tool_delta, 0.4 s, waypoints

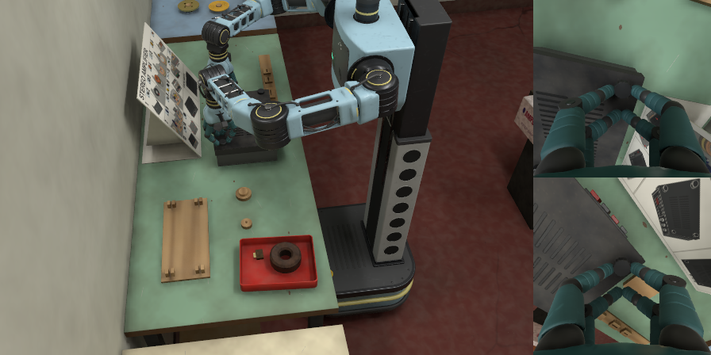R -193 1112 1457, 0 100 0, -81 0 58, 19, tips 18 -18 130, 19 17 131, -19 7 127, -19 -7 127. L -185 1111 1224, 0 100 0, -95 0 -31, 19, tips 18 18 131, 19 -17 131, -19 -7 127, -19 6 127. Base. Camera 2030, -3 73 68, 100 4 0

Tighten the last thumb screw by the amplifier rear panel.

R510483500500500624485t500507498i500488495m500498499r500502499 L510483499500500625485t500491497i500513495m500502499r500497499 B500500500
